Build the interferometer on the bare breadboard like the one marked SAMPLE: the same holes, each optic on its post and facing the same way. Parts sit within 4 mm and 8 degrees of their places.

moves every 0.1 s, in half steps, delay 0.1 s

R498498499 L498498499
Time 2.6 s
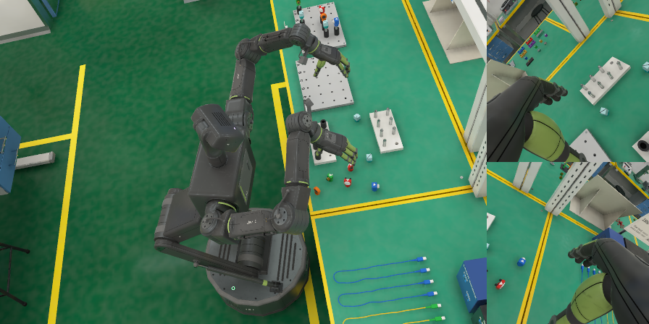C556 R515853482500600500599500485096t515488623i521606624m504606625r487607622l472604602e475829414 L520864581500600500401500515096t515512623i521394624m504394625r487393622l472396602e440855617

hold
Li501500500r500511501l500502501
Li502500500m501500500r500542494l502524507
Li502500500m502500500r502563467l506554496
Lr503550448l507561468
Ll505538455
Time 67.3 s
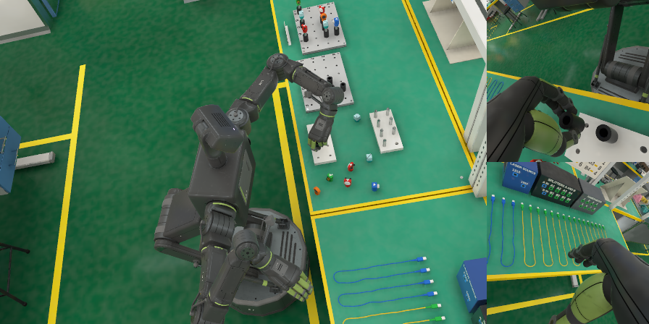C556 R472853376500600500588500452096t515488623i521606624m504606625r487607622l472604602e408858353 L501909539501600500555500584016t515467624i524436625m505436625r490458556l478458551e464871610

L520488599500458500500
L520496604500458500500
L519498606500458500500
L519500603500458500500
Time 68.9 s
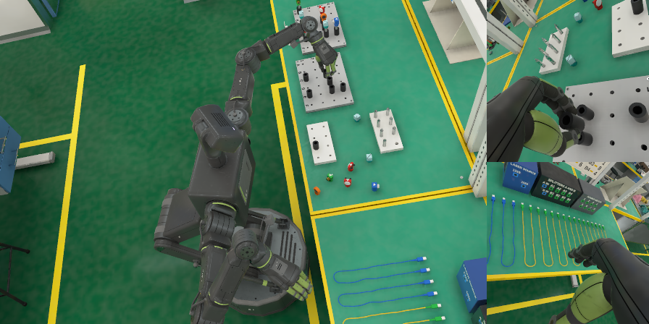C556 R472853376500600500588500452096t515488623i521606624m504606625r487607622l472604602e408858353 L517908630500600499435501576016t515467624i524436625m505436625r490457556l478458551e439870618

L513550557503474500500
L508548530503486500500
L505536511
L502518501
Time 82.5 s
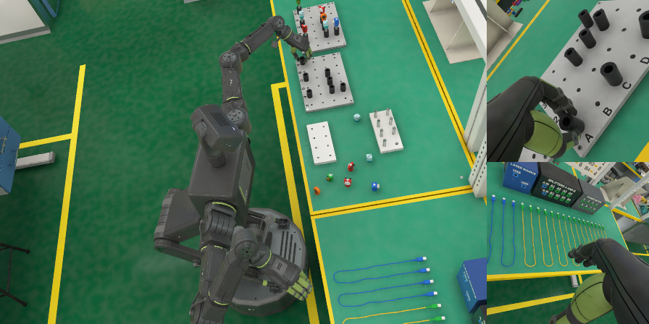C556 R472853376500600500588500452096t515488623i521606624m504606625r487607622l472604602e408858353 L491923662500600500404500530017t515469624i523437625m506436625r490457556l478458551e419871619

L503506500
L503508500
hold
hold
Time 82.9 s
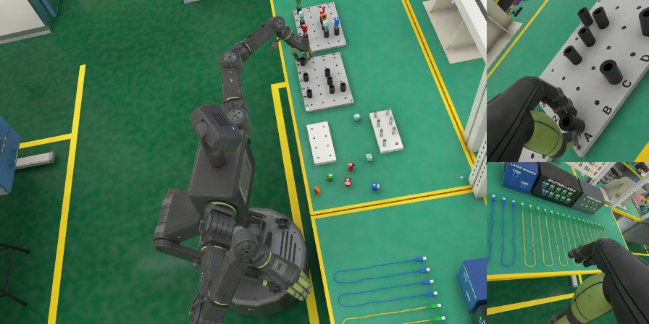C556 R472853376500600500588500452096t515488623i521606624m504606625r487607622l472604602e408858353 L492925663500600500405500530017t515469624i523437625m506436625r490457556l478458551e419872619

hold
Lt500491498i500504499m500505498
Lt500497499i500501499m500502499
Lt500501500i500499500m500499500
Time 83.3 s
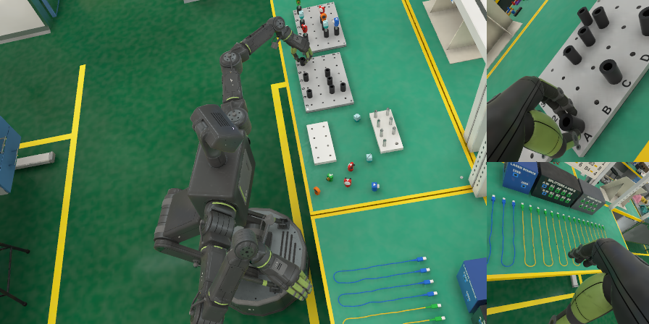C556 R472853376500600500588500452096t515488623i521606624m504606625r487607622l472604602e408858353 L492925663500600500405500530018t515470624i523437625m506436625r490457556l478458551e419872619

Lt500503500i500497500m500497500
Lt500505500i500495500m500495500
Lt500508500i500492500m500492500r500502503l500502504
Lm500494500r500501503l500501503
Lr500502507l501502506
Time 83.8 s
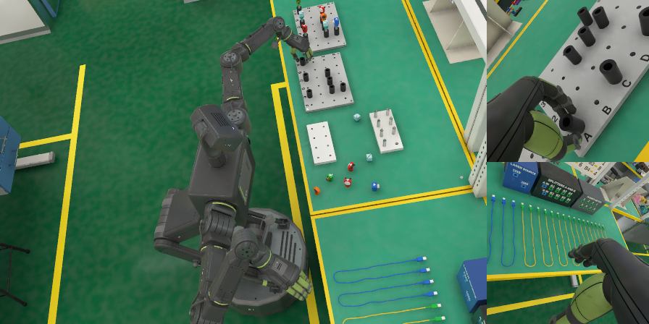C556 R472853376500600500588500452096t515488623i521606624m504606625r487607622l472604602e408858353 L492925663500600500405500530032t515476624i523430625m506429625r490458558l478460553e419872619

L502494497r500500504l501500503
L502478497r500500504l500500503
L506460495r500500502l500500502
L521448478r500500502l500501503
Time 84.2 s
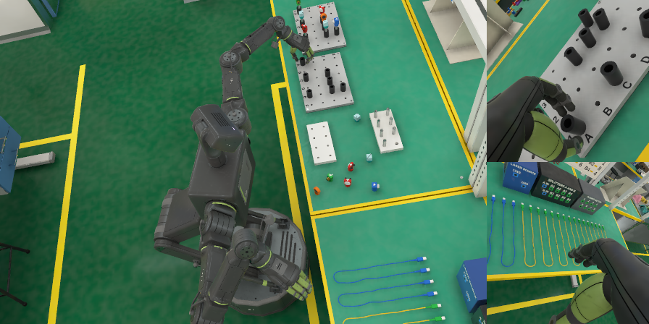C556 R472853376500600500588500452096t515488623i521606624m504606625r487607622l472604602e408858353 L492922662500600500404500530036t515479624i523428625m506427625r490459563l478460557e419871619

L541444458l500500501
L555456441r500501501l501500501
L565474431r500501501
L572486426
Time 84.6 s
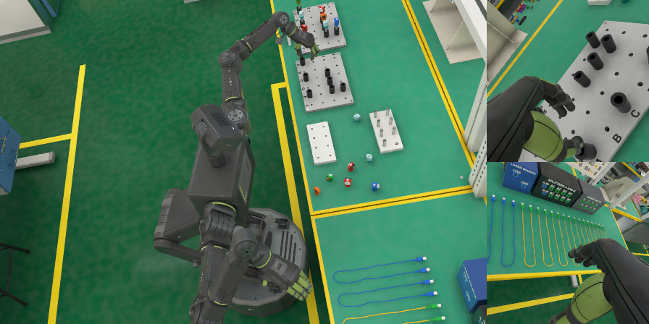C556 R472853376500600500588500452096t515488623i521606624m504606625r487607622l472604602e408858353 L501912653500600500405500530036t515479624i523428625m506427625r490459565l479461559e420869619

L573492424r500500501
L574496423
L571498423
L571498423
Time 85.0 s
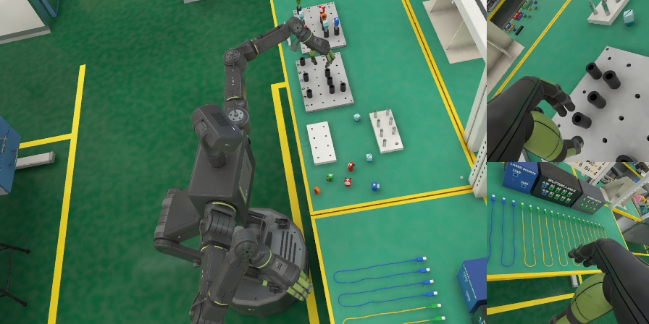C556 R472853376500600500588500452096t515488623i521606624m504606625r487607622l472604602e408858353 L517911636499600500405500530036t515479624i523428625m506427625r490460566l479461560e427869619

L569496426
L569496426
L570496425
L573496424
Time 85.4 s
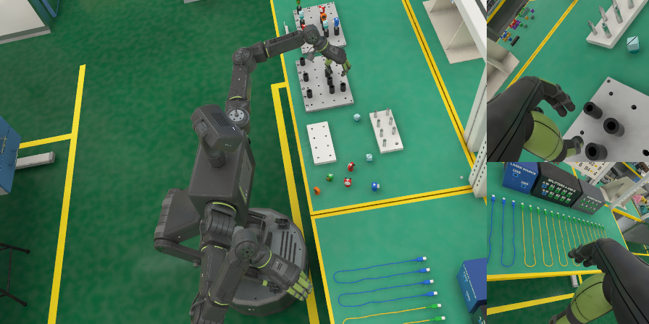C556 R472853376500600500588500452096t515488623i521606624m504606625r487607622l472604602e408858353 L532910620500600500404500530036t515479624i523428625m506427625r490460566l479461560e439870618

L574494423
L574494423
L571496423
Re500500500 L569498422e569500474
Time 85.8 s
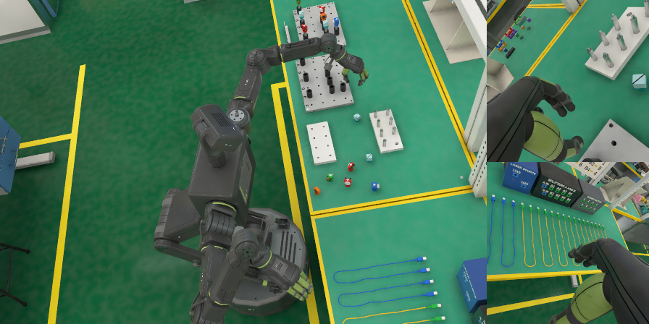C556 R472853376500600500588500452096t515488623i521606624m504606625r487607622l472604602e408858353 L549909604499600500405500530037t515479624i523428625m506427625r490460566l479461560e455872614

L568500424
L569496426
L568496428
L564498430
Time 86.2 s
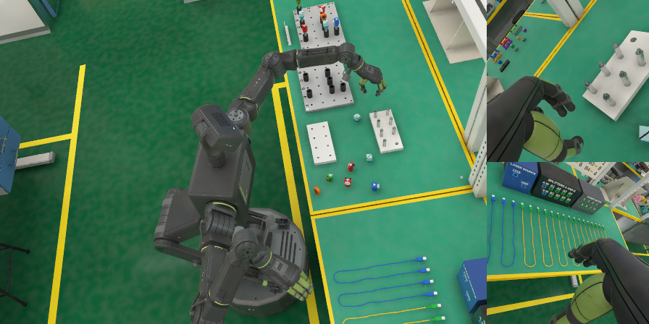C556 R472853376500600500588500452096t515488623i521606624m504606625r487607622l472604602e408858353 L564909587499600500405499530037t515479624i523428625m506427625r490460566l479461560e471872606

L554506436
L537514456
L522518477
L509510491
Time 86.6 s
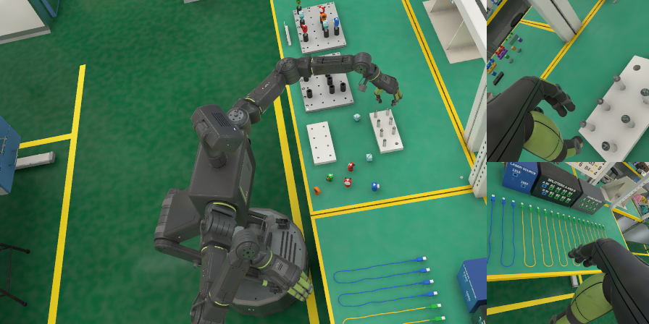C556 R472853376500600500588500452096t515488623i521606624m504606625r487607622l472604602e408858353 L575912575499600500405499530037t515479624i523428625m506427625r490460566l479461560e480873599

L501502498
hold
hold
hold
hold
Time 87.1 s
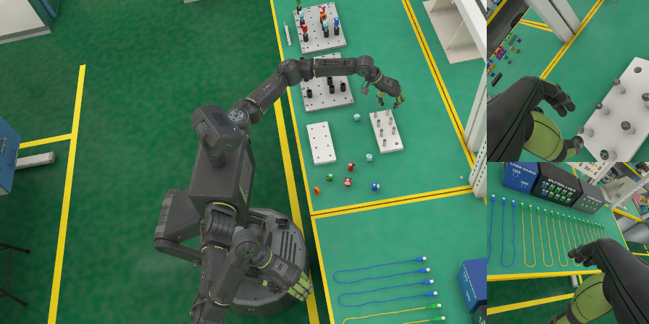C556 R472853376500600500588500452096t515488623i521606624m504606625r487607622l472604602e408858353 L576913575500600500404500530037t515479624i523428625m506427625r490460566l479461560e480873599

L496498502
hold
hold
hold
L498512503t500496500i500504500m500504500
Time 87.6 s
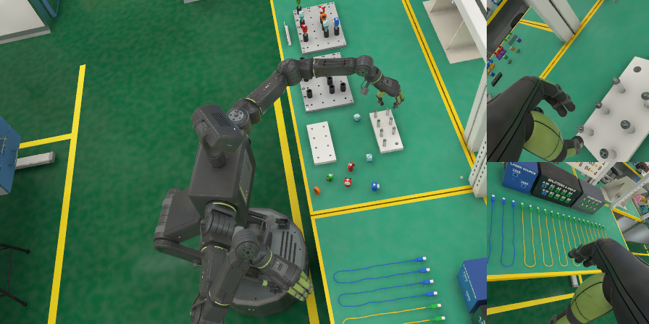C556 R472853376500600500588500452096t515488623i521606624m504606625r487607622l472604602e408858353 L576913575500600500405500530037t515479624i523428625m506427625r490460566l479461560e480873599

L497526508
L495532506t500496500m500504500e496504505
L498530503t500501500i500499500m501500500
L499526502t501496499i500502500m500502499r500500499l500500499
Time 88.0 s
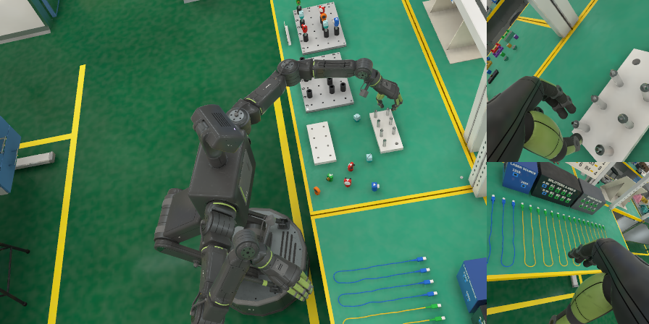C556 R472853376500600500588500452096t515488623i521606624m504606625r487607622l472604602e408858353 L575919576500600500404500530029t515475624i523431625m506431625r490460566l479461560e479875600

L499524502t500498500m500502500r500501500l500501500
L500514500t501494499m500503499r500500499l500500499
Lt501487497i499506499m500506498r500500497l500500498
Lt500499500i500501500m500501500r500499500l500499500
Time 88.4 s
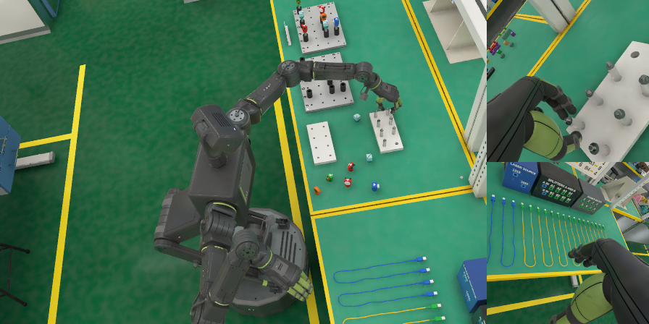C556 R472853376500600500588500452096t515488623i521606624m504606625r487607622l472604602e408858353 L575923576500600500404500530019t516469623i523434625m506435624r490460565l479461558e479876600

Lt500495499i500504499m500503500r500500499l500500499
Lt499508502i501497501m500497502r500500502l500500502
Lt499505502i501498501m500499501
Lt500501502i500502501m500503501
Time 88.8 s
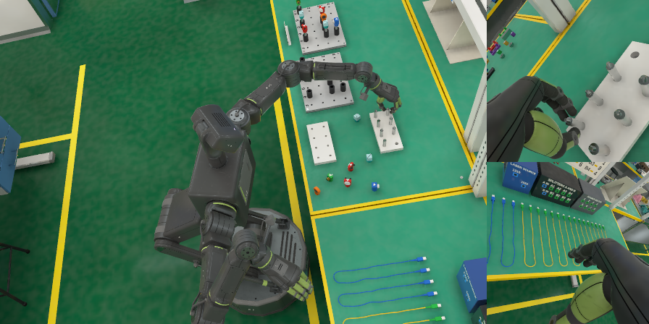C556 R472853376500600500588500452096t515488623i521606624m504606625r487607622l472604602e408858353 L575923576500600500405500530021t515471624i524434625m506435625r490460565l479461559e479876600

Lt500497500
Lt500494500i500505500m500505500
Lt500495500i500505500m500505500
Li500505500m500505500
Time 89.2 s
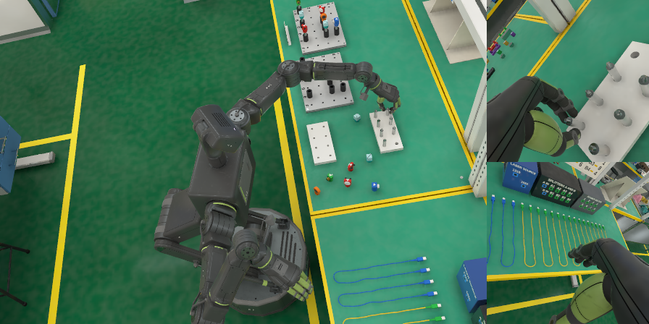C556 R472853376500600500588500452096t515488623i521606624m504606625r487607622l472604602e408858353 L575923576500600500405500530013t515467624i524439626m506440625r490460566l479461560e479876600

Lt500498500i500503500m500501500
Lt500496499i500503499m500502499r500500499l500500499
Lt500495498r500500497l500500497
Lm500502499
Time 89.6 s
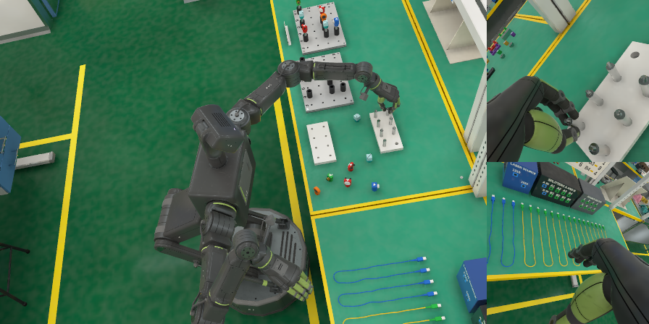C556 R472853376500600500588500452096t515488623i521606624m504606625r487607622l472604602e408858353 L575923576500600500404500530006t515464624i524442625m506443625r490460565l478461559e479876600

Lt501496499i499503499r500500497l501500497
Ll501499498
Lr500499498
Li499504499l500499499
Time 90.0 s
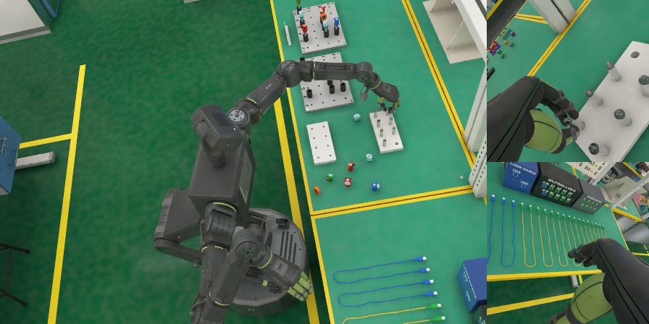C556 R472853376500600500588500452096t515488623i521606624m504606625r487607622l472604602e408858353 L575923576500600500404500530006t515464624i524442625m506444625r490459562l479460556e479876600

L498488499r499499498l500500499
L498474499
L491462506l500500499
L477456518
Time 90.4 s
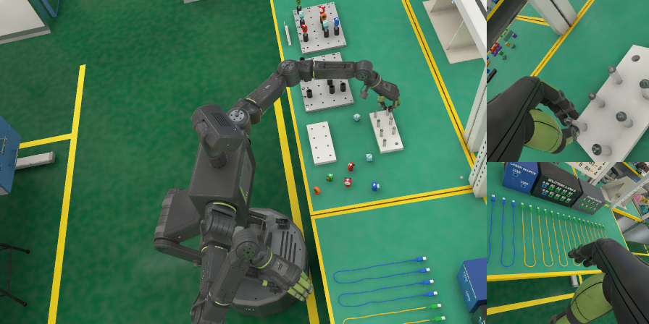C556 R472853376500600500588500452096t515488623i521606624m504606625r487607622l472604602e408858353 L575919576500600500405500530006t515464624i524442626m506444624r490459560l479460555e478875600

L461458536
L447464553500498500500
L437474563
L430480568
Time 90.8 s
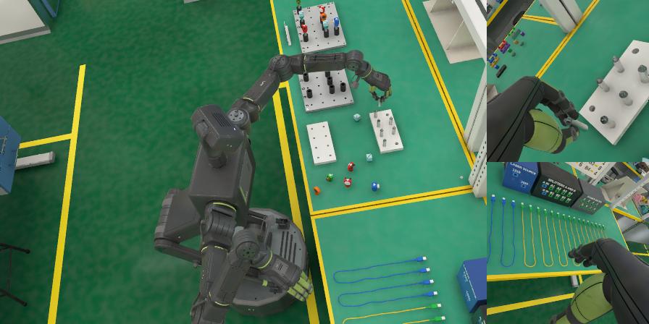C556 R472853376500600500588500452096t515488623i521606624m504606625r487607622l472604602e408858353 L566912585500600500404500529006t515464624i524442626m506444624r490459560l478459554e471873606

L430482568
L432482569t502495499m500502500
L433484568
L433484568t501496499m500501500
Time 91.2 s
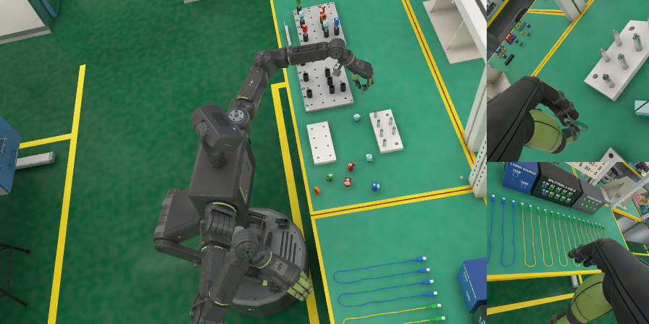C556 R472853376500600500588500452096t515488623i521606624m504606625r487607622l472604602e408858353 L549908602500600500404500529005t515464624i524442626m506445625r490459560l478459554e452871615

L434488566
L438492561
L452502549
L470510530
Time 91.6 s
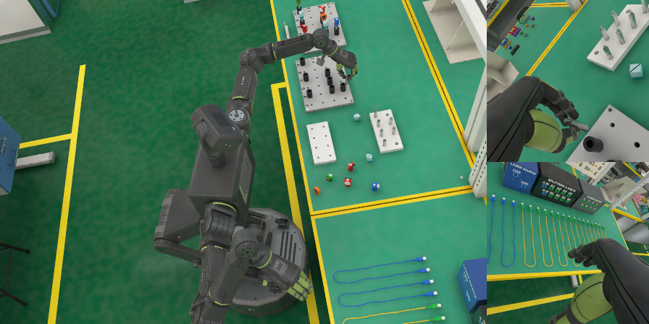C556 R472853376500600500588500452096t515488623i521606624m504606625r487607622l472604602e408858353 L535907615500600500404500529006t515464624i524442626m506444625r490459560l478459554e439870618

L487510515
hold
hold
hold
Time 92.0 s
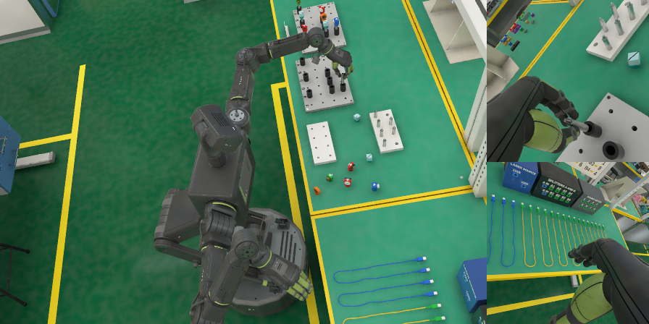C556 R472853376500600500588500452096t515488623i521606624m504606625r487607622l472604602e408858353 L534908617500600500404500529006t515464624i524442626m506444625r490459560l478459554e438870619

hold
hold
L502500497
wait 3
L501502498
L502508497
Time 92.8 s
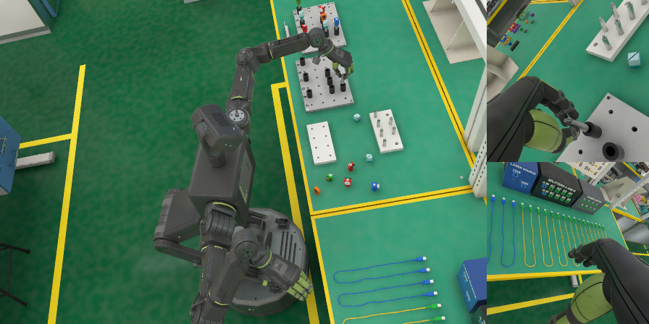C556 R472853376500600500588500452096t515488623i521606624m504606625r487607622l472604602e408858353 L534908617500600500404500529006t515464624i524442626m506444625r490459560l478459554e438870619

L501514498
L500516500
L500510500
hold
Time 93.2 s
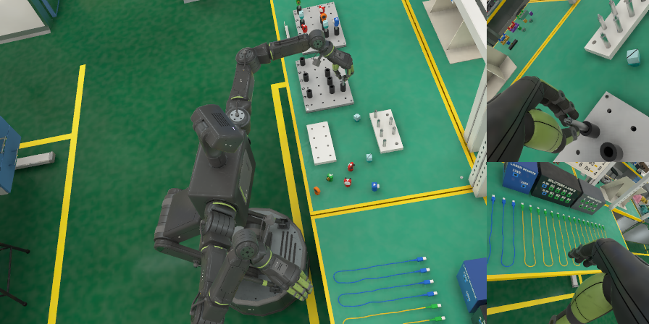C556 R472853376500600500588500452096t515488623i521606624m504606625r487607622l472604602e408858353 L534912617500600500404500529006t515464624i524442626m506444625r490459560l478459554e438870619

hold
L498512499
L498524499
L498528499
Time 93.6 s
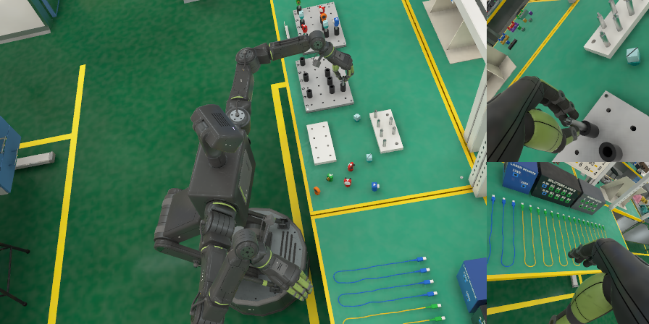C556 R472853376500600500588500452096t515488623i521606624m504606625r487607622l472604602e408858353 L534914617500600500404500529006t515464624i524442626m506444625r490459560l478459554e437870619

L498524499
L500512497
L500504497
hold
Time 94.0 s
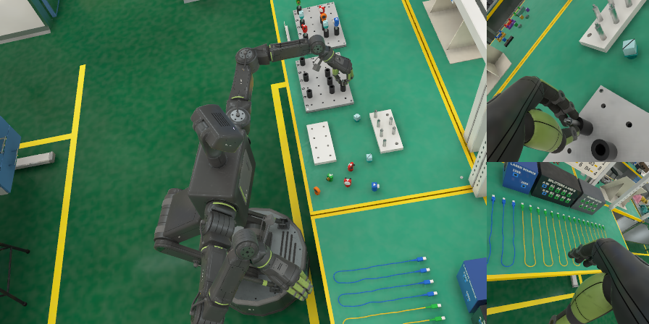C556 R472853376500600500588500452096t515488623i521606624m504606625r487607622l472604602e408858353 L534918617500600500404500529005t515464624i524442626m506445625r490459560l478459554e437870619

hold
Lt500498499i500502499
Lt501500500i500501500
L501498498t500502500i500498500m500498500
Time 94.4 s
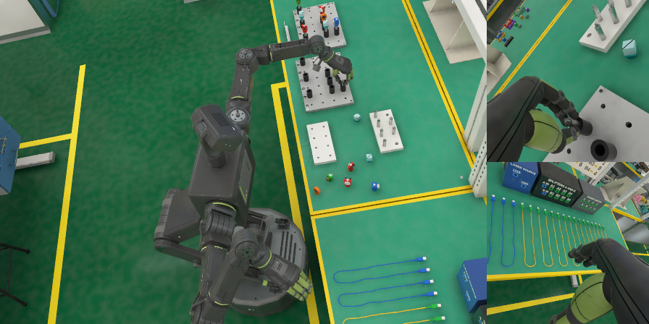C556 R472853376500600500588500452096t515488623i521606624m504606625r487607622l472604602e408858353 L534918617500600500404500529006t515464624i524442626m506445625r490459560l478459554e437870619

Lt500504500i500495500m500495500
Lt500509500i500491500m500489500r500500502l500500501
Lm500490500l500501503
Lt500505500i500496500l501502503
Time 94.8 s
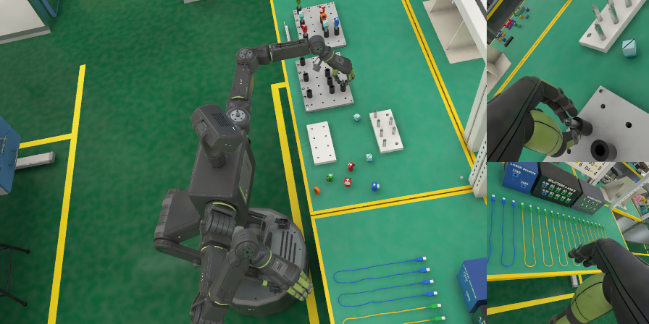C556 R472853376500600500588500452096t515488623i521606624m504606625r487607622l472604602e408858353 L534918617500600500404500529022t515472624i524434626m506435625r490459561l478460555e437870619

Lr500500502l501501503
L501486498r500500502
L500466497r500500502l500500502
L505446489r500500502
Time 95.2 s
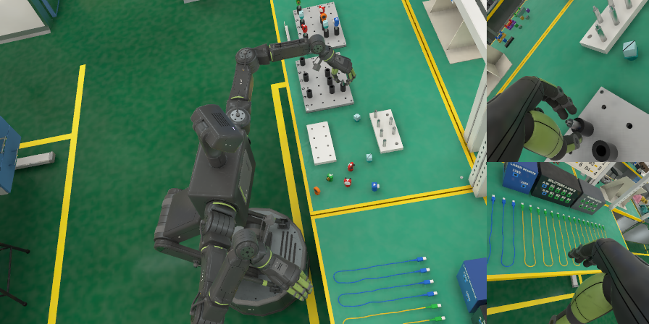C556 R472853376500600500588500452096t515488623i521606624m504606625r487607622l472604602e408858353 L534915617500600500404500529026t515473624i524433626m506433625r490459564l479461559e437870619

L518430471
L535436449
L549466429r500501501
L557492418
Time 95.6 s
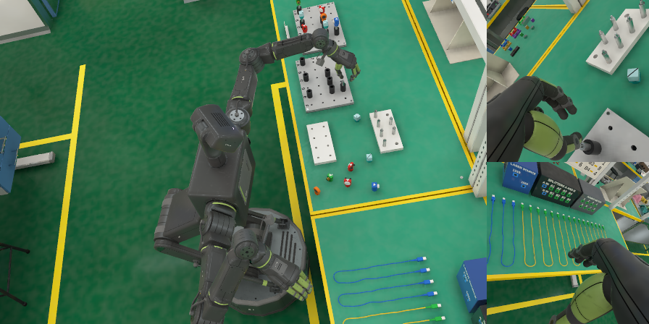C556 R472853376500600500588500452096t515488623i521606624m504606625r487607622l472604602e408858353 L540903607500600500404500529026t515474624i524433626m506433625r490459565l478461559e445870617

L557508415e560504482
Re497498500 L555516414e557500480
L555520414
L555520419
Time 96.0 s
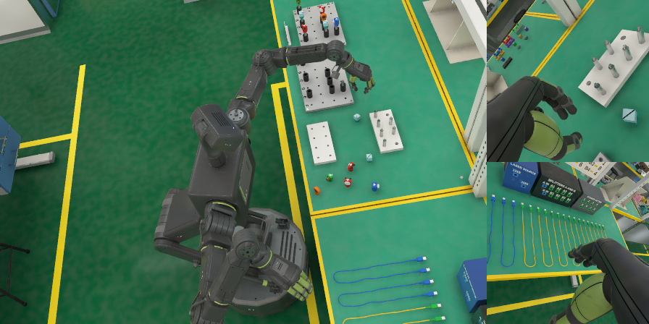C556 R472853376500600500588500452096t515488623i521606624m504606625r487607622l472604602e408857353 L553906588500600500404500529026t515474624i524433626m506433625r490460566l478461559e459871613

L549524422
L538526438
L524526463
L512518484
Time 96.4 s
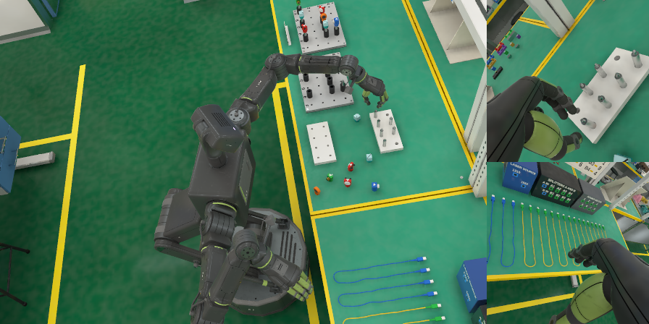C556 R472853376500600500588500452096t515488623i521606624m504606625r487607622l472604602e408857353 L562912575499600500404499529026t515474624i524433626m506433625r490460566l478461559e469873607

hold
L498500499
hold
hold
